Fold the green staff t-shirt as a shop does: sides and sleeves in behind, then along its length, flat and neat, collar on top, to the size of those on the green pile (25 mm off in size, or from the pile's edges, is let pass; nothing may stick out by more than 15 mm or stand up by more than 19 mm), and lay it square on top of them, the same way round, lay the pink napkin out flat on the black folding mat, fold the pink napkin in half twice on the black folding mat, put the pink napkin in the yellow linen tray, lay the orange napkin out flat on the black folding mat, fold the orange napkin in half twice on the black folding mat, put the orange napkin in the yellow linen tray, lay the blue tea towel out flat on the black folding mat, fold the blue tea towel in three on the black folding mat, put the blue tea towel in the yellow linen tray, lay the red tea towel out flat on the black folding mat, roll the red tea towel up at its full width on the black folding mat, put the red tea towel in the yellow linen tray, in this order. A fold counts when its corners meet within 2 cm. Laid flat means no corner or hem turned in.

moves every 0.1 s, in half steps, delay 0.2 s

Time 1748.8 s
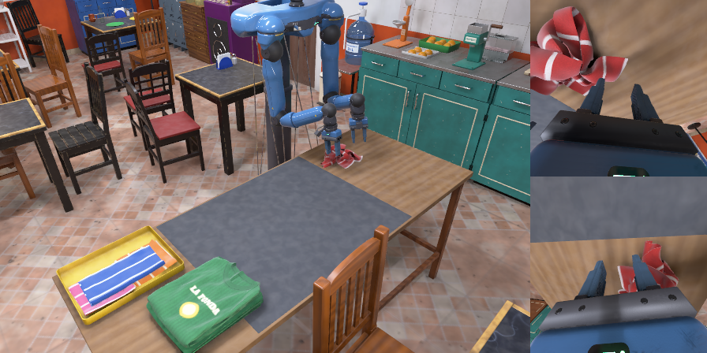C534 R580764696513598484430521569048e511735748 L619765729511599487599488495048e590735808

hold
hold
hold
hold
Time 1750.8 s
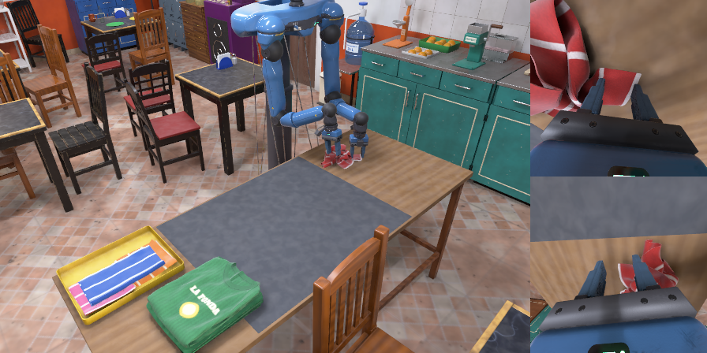C534 R580764696514598484430521569048e511735748 L618790730500600499600500501048e592734806

hold
hold
hold
L504516504502500498495
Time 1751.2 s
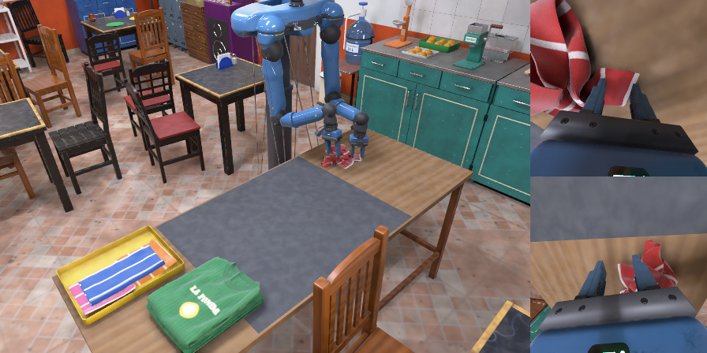C534 R580764696514598484430521569048e511735748 L618791730498600499600502501041e592734805

hold
L504514504
hold
L504514504502498496492
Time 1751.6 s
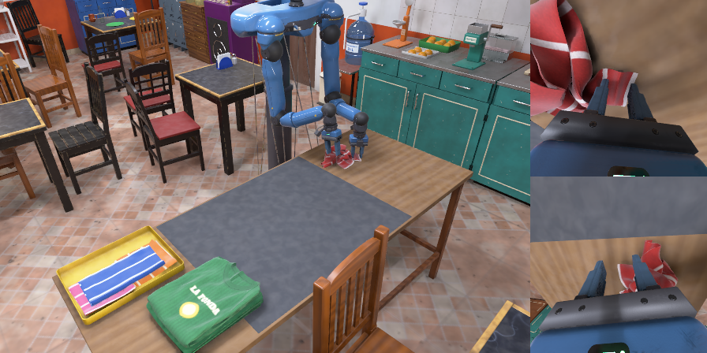C534 R580764696514598484430521569048e511735748 L618791730498600499600502501036e592734805

hold
hold
hold
L504514504504500498494
L504512504
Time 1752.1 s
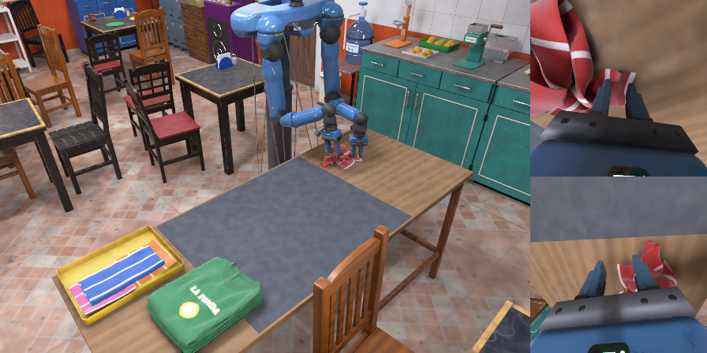C534 R580764696514598484430521569048e511735748 L618790730499600498600501501029e592734806

hold
hold
L504512504502500496493
hold
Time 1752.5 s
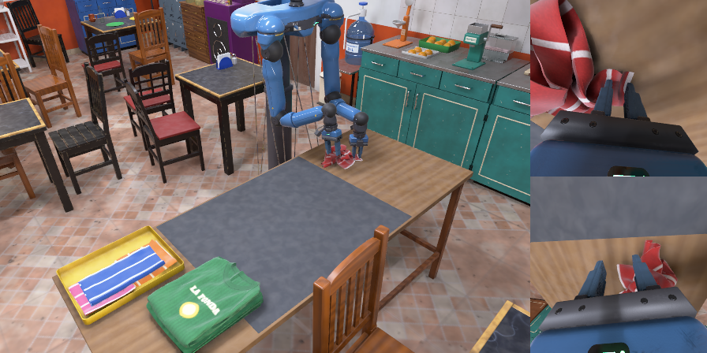C534 R580764696514598484430521569048e511735748 L618790730498600499600502501024e592734805

hold
hold
L504512504502500498493
hold
hold
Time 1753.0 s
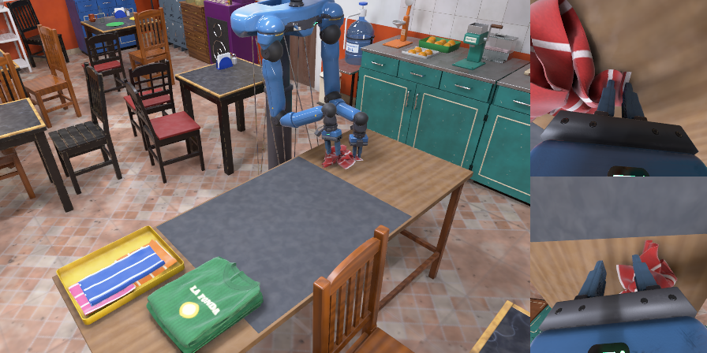C534 R580764696514598484430521569048e511735748 L618790730499600499600501501017e592734806

hold
L502512504504498498496
hold
hold
hold
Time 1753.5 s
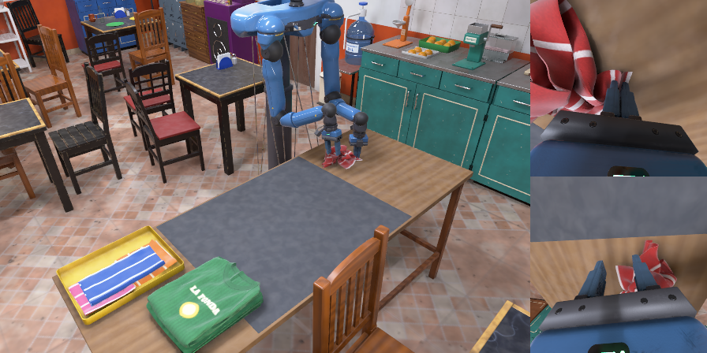C534 R580764696514598484430521569048e511735748 L618790730499600499600501501007e592734806

hold
L502510504
hold
hold
hold
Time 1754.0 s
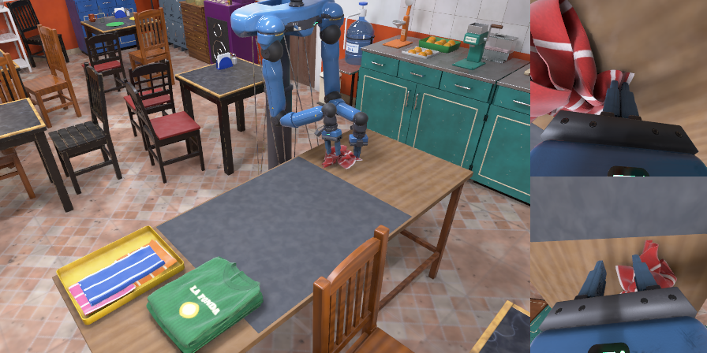C534 R580764696514598484430521569048e511735748 L618790730500600499600500502006e592734806

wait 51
L504504504
L504498504
L504488502502500500495
L506478500500502500500
L510470500498510498500
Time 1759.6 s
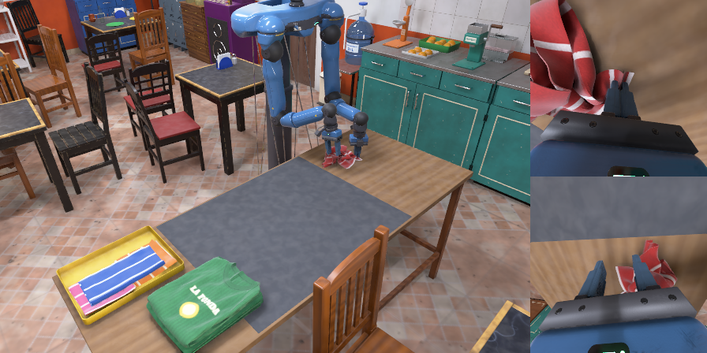C534 R580764696513598484430521569048e511736748 L618790730500600500600500502005e592734806

L514468504498518496500
L520468504496522494500
L522468504496524494500
L520476504496522496500
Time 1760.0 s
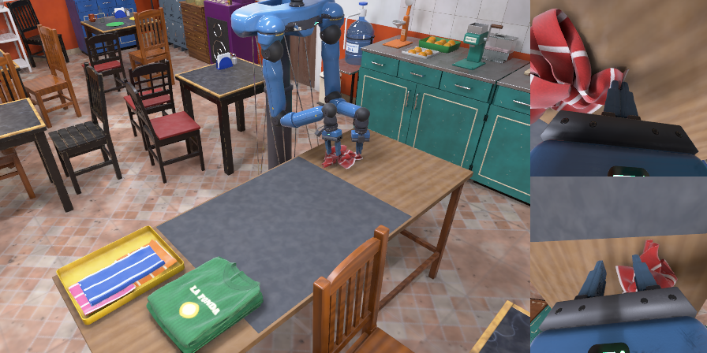C534 R580764696514598484430521569048e511735748 L621784731501600498600498492005e592734806

L514484504496520496500
L508492502498512496500
L502496500500504498500
hold
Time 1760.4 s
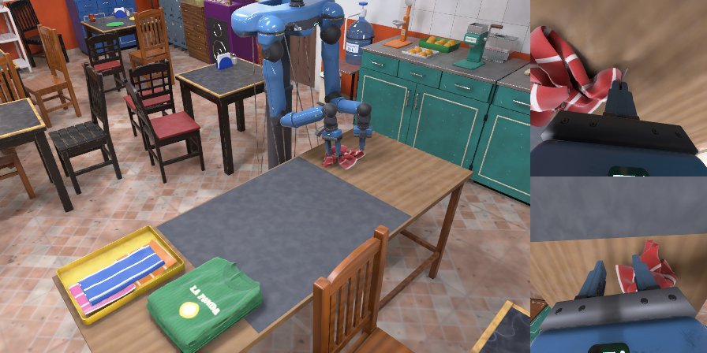C534 R580764696513598484430521569048e511735748 L625779731504600495597495476003e592734807

hold
hold
hold
R508506508504502504500
R520514514508504508500
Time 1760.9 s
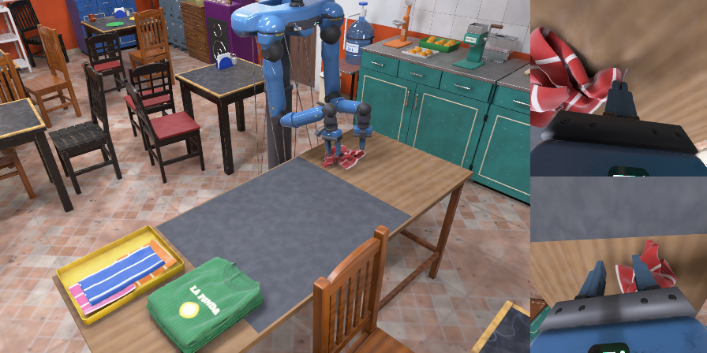C534 R580764696513598484430521569048e511735748 L625779731505600495597494476003e592734807

R534522521510506508500
R542530529512506508500
R545536533512504508500
R545540533510504508500
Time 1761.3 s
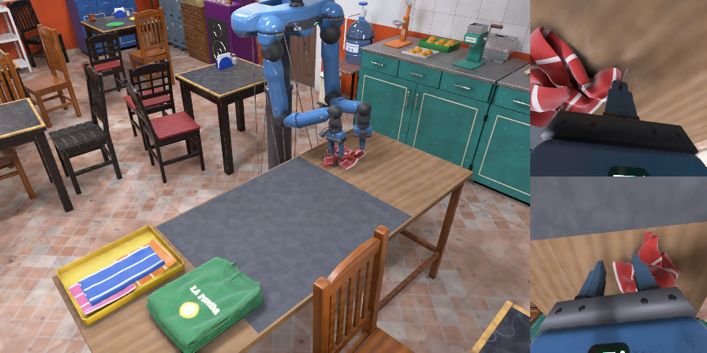C534 R585768699508599490432513572048e516735746 L625779731505600495597494476003e592734807

R538540529510506508500
R526538522510506508500
R514542514
R506546508502500500500
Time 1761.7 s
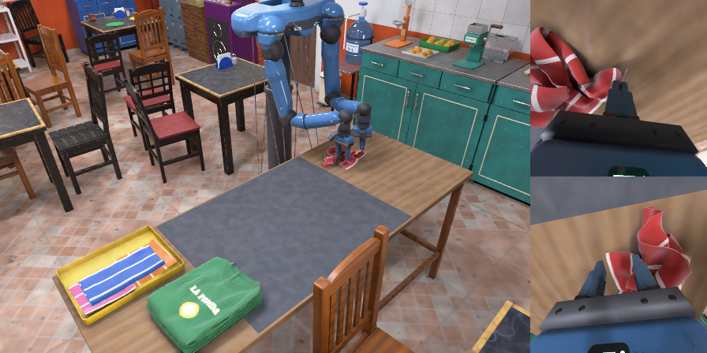C534 R594777706501600498434502575048e523733743 L625779731505600495597494476003e592734807

R502548506
R502546506
R502538506
R502526506
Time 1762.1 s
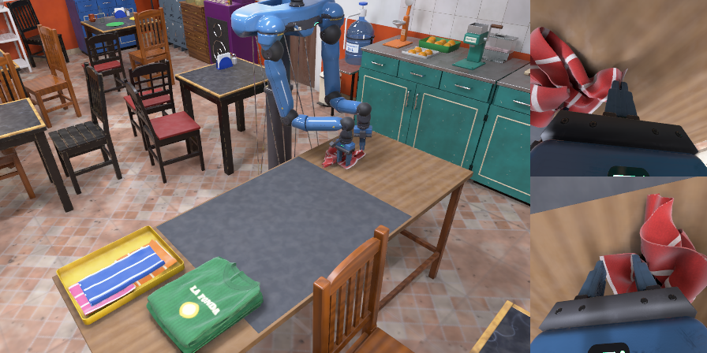C534 R596787707499600500435500576048e525733743 L625779731505600495597494476003e592734807

R502512504
R500512502500500500492
hold
hold
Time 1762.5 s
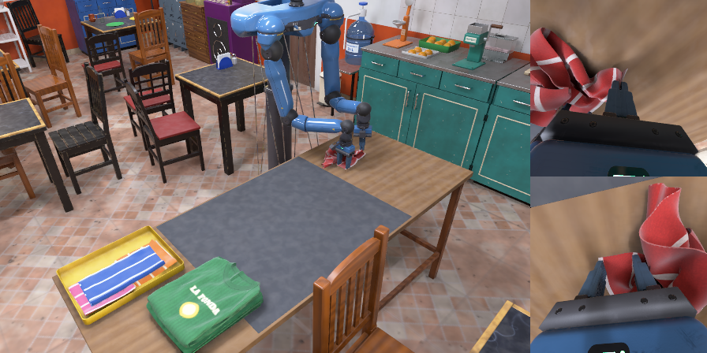C534 R596791708500600499435500576048e525733743 L625778731505600495597494476003e592734807

hold
R498512500500500500494
hold
R498510500500500500493
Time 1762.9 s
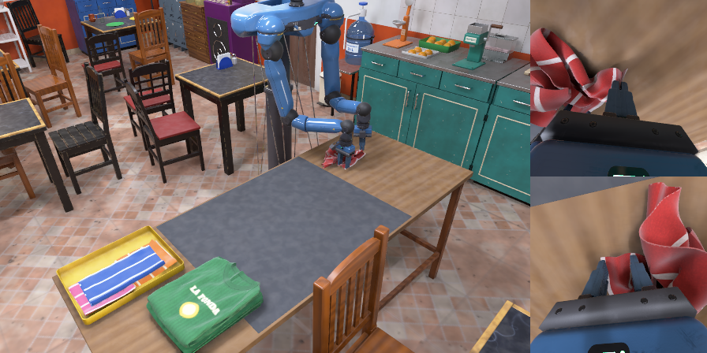C534 R597791708500600500435500576036e525733743 L625779731505600495597494476003e592734807

hold
R500510500500500500493
hold
R498508500500500500494
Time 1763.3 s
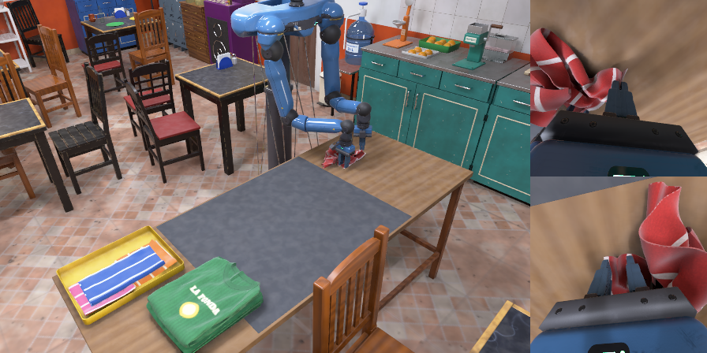C534 R597791708500600500435500576023e525733743 L625778731505600495597494476003e592734807

hold
R498508500500500500493
hold
R498508500500500500496
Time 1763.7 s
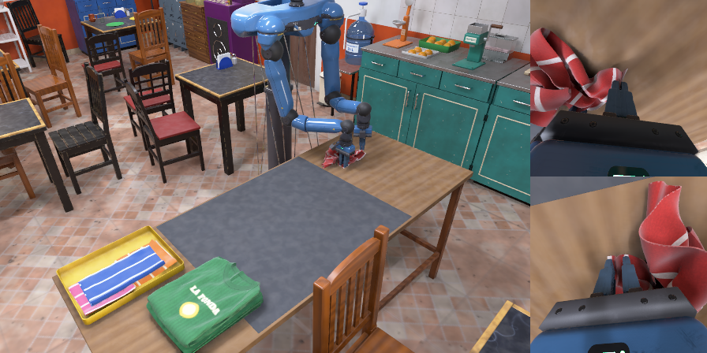C534 R597791708500600500435500576011e525733743 L625778731505600495597494476003e592734807

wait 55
R498506500
R498502500
R498496500
R498484500500500500495
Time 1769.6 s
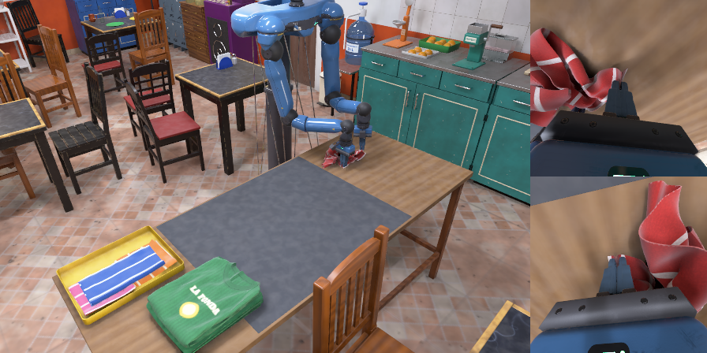C534 R597791708500600499435500576005e525733744 L625779731505600495597494476003e592734807

R498474498
R496464494498500498500
R494456490494500496500
R490460488494500494500
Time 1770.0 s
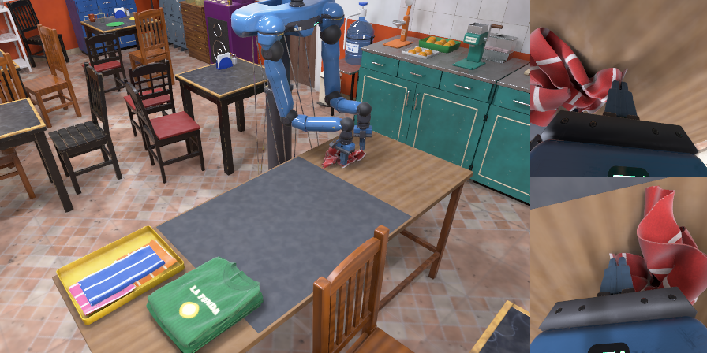C534 R596787708500600499435501576003e524733744 L625779731505600495597494476003e592734807

R490468486494500494500
R494482492
R498496498498500500500
hold
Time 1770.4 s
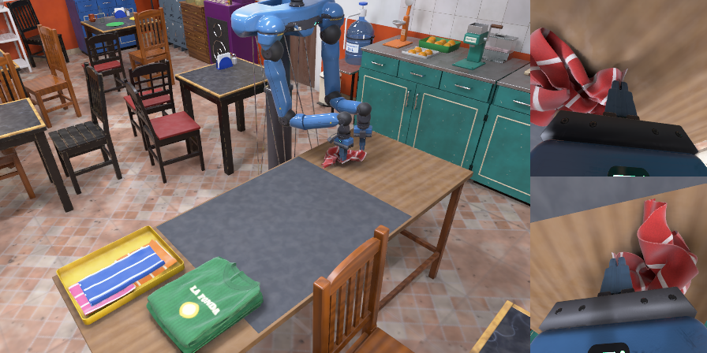C534 R594779706505600495435507576003e522734744 L625779731505600495597494476003e592734807

R502500500
hold
hold
hold
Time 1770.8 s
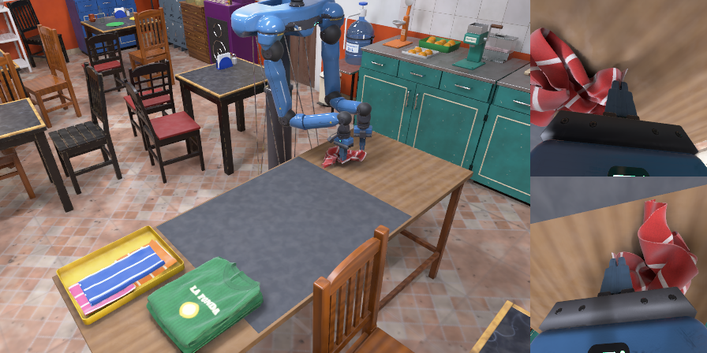C534 R595779705504600495435507575003e522734744 L625779731505600495597494476003e592734807

R498492496496500496500 L502494500496512496500
R496484492492500492500 L504486500494522492500
R494476490490500492500 L506474502494524488500
R492466486490500492500 L508464502494522488500
R488458484490500492500 L508460502492522488500
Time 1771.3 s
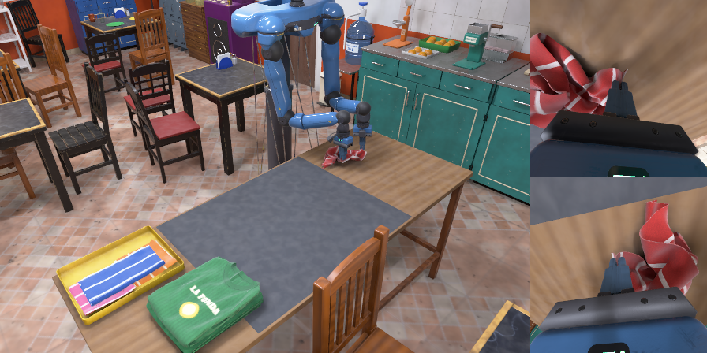C534 R594777704507599492435511575003e520734745 L625777731507599492594491468003e592735809

R488454482490500492500 L508456502492524488500
R490454484490500492500 L510452502494524490500
R492454486490500492500 L512452502494522490500
R494452490490500492500 L510450500494518488500
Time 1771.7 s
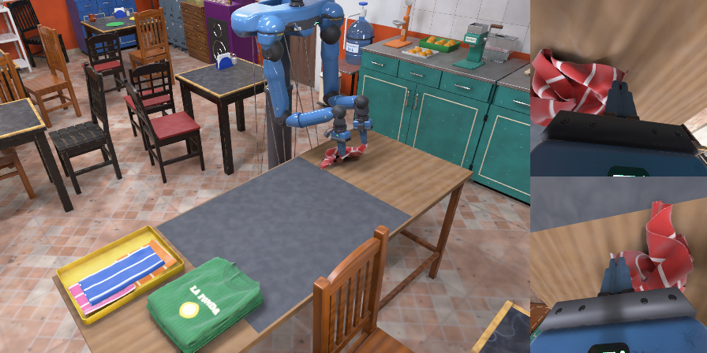C534 R592768701514598484436521574003e517735746 L627768732514598485586480453003e590735812

R496448492488500492500 L508448500492514486500
R498442490488500490500 L508442500492512486500
R498434488488500490500 L508436500492512486500
R500432488488500490500 L506432500492512486500
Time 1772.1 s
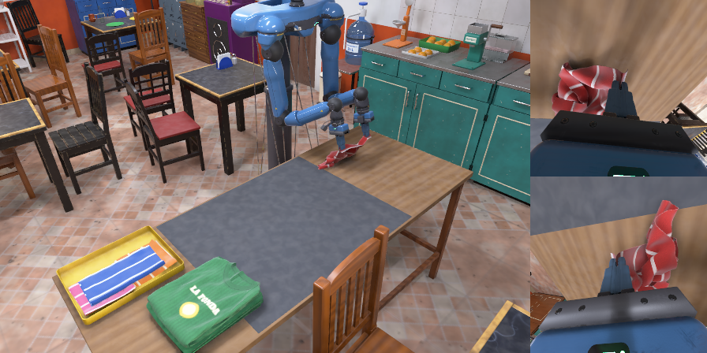C534 R591757699520595477438531572003e515735747 L629757732520595477576470443003e590735812

R500434490488500490500 L506434500492512486500
R500442492488500490500 L506440500492510486500
R500450494488500490500 L506448500492510486500
R500462496488500490500 L504462498492512486500
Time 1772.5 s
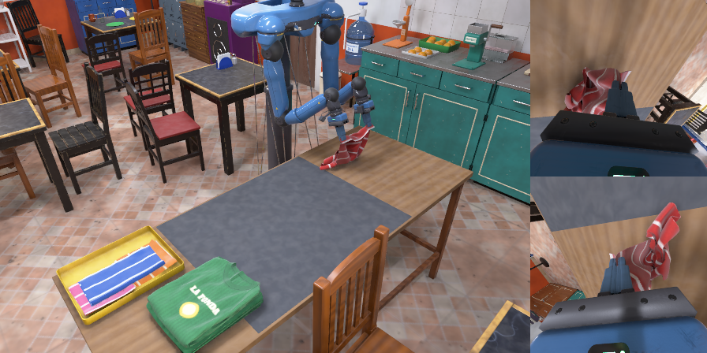C534 R590743696527591468440542569003e517735746 L631743732528591469567459438003e591735811

R498474496488500490500 L504474496492512486500
R498488498 L502488498494506492500
R500496500
L500500500
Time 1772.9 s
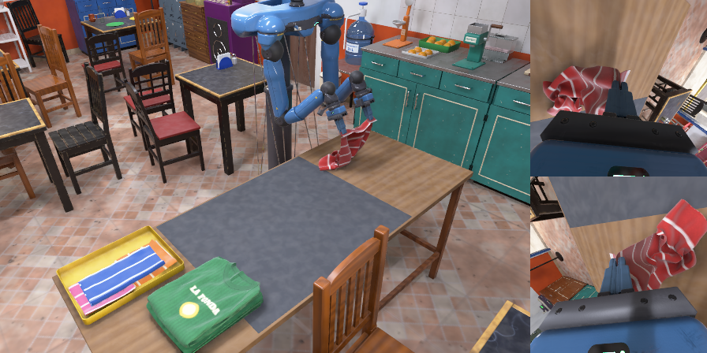C534 R590734695534585461444552564003e516735747 L632734731534586461557448436003e590735811

hold
hold
hold
hold
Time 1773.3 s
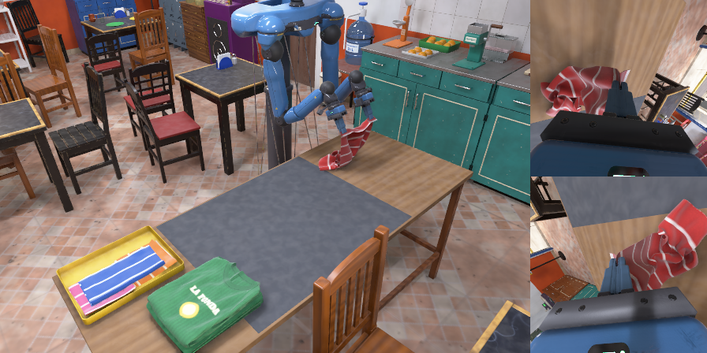C534 R590734695534585460444553564003e516735747 L632733731535585460556447436003e590735812

hold
B499498500
B498492500
B496484500
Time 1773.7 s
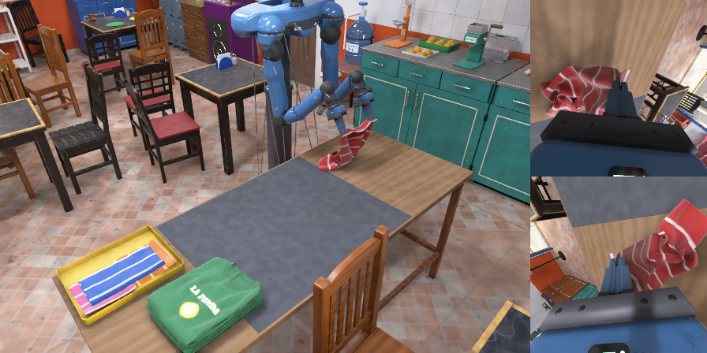C534 R590734695534585460444553564003e516735747 L632733731535585460556447436003e590735812

B493476501
B490469501
B489463501
B488458501
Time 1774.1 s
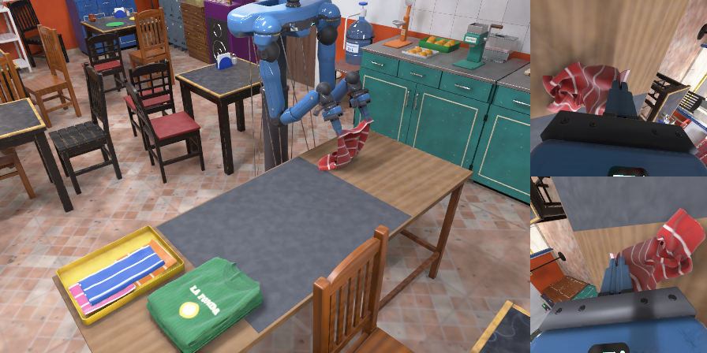C534 R584734692534585460444553564003e510735744 L625734728534585460556448436003e584735809

B486455501
B485453501
B486452501
B486453501
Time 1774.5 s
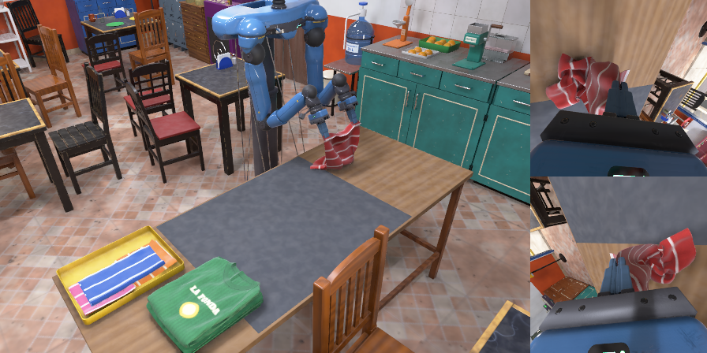C534 R565734684534585460444553564003e493735737 L606733721535585460556447436003e567735802

B487455501
B488459501
B489463501
B490469500
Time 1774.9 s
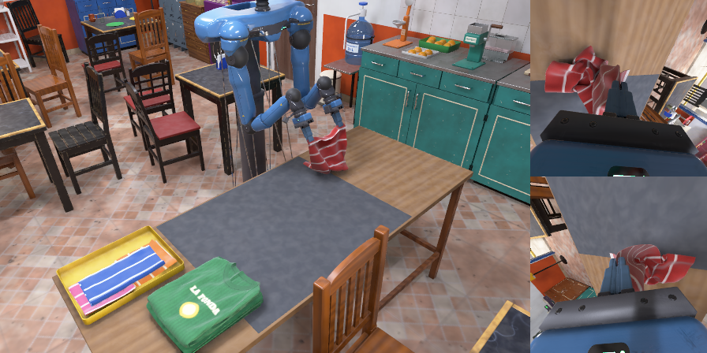C534 R545733675535585460444553564003e473735728 L587733712535585461556447436003e547735793

B493477500
B496485500
B498492500
B497497500
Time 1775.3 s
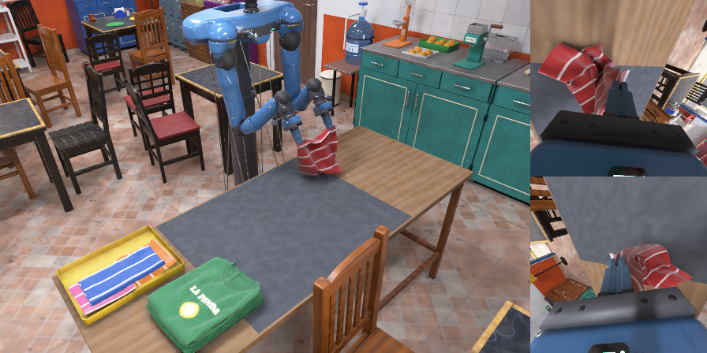C534 R533733670535585460444553564003e460735722 L575733707535585461556447436003e534735787

B494496500
B488491501
B482485501
B477481500
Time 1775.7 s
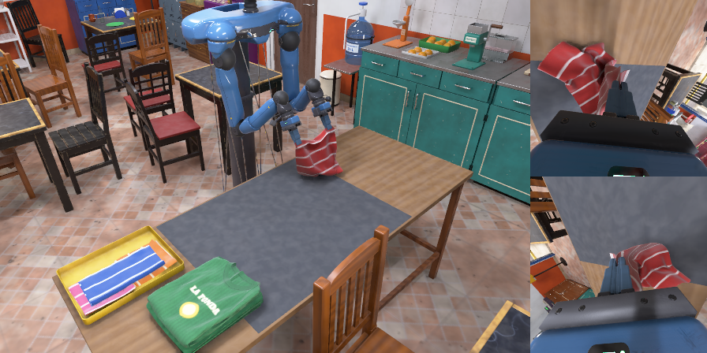C534 R532734670534585460443552564003e457735722 L573734707534585461557448436003e530735787

B472477500
B468474500
B465472500
B462470501
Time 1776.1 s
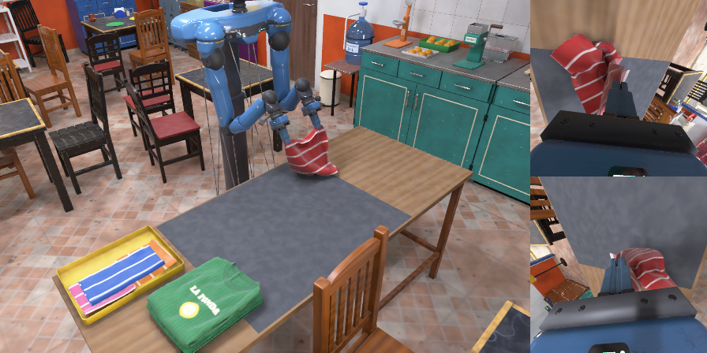C534 R517734672535585460444553564003e444735724 L558733709535585461556447436003e518735789

B460468501
B458467500
B457466500
B458466500
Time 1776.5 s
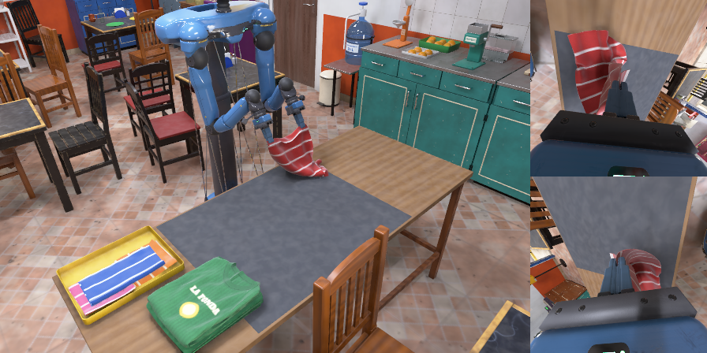C534 R496734677535585460443553563003e423735728 L537734714535585461557447437003e497735793

B459467501
B461468501
B463470500
B466473500
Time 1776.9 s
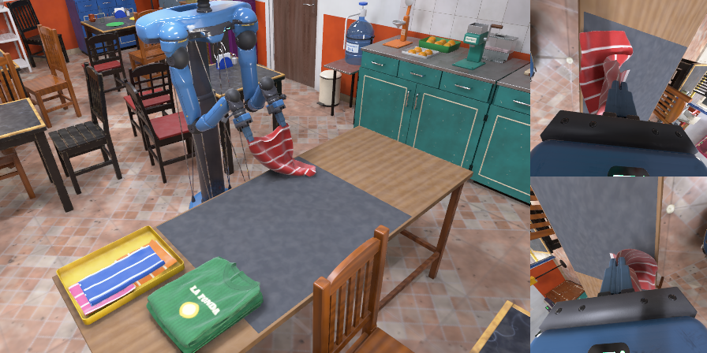C534 R472733681535585460443553563003e400735732 L513733718535585461557447437003e473735797

B470477500
B475480500
B480484500
B486488501
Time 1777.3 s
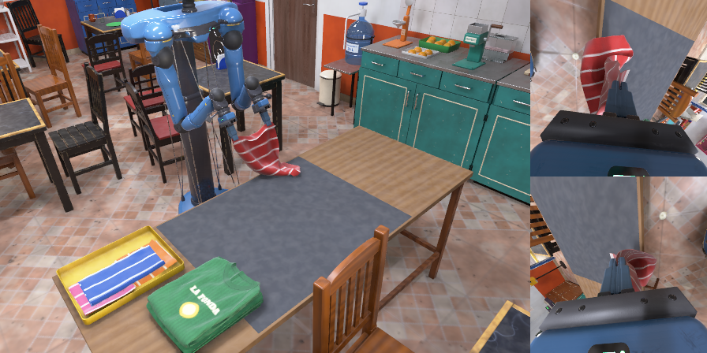C534 R454733684535585460444553563003e381735735 L495733721535585461557447437003e454735801

B491493501
hold
hold
hold
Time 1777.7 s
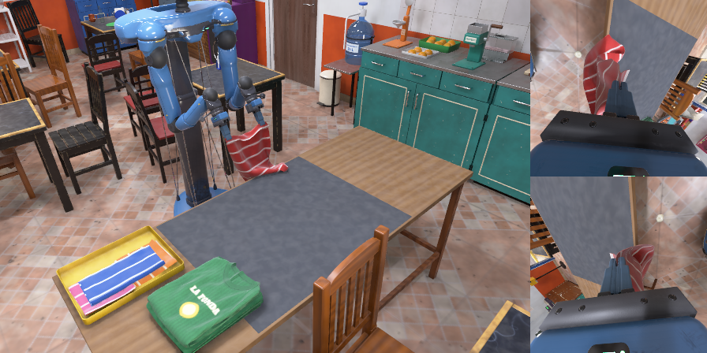C534 R447733686535585460443553563003e372735737 L488733723535585461557447437003e446735803

hold
hold
hold
hold
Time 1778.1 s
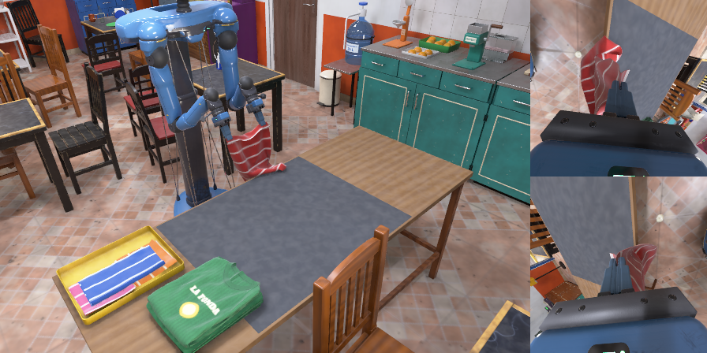C534 R448734686535585460443553563003e372735737 L489734723535585461557447437003e446735803

hold
hold
hold
hold
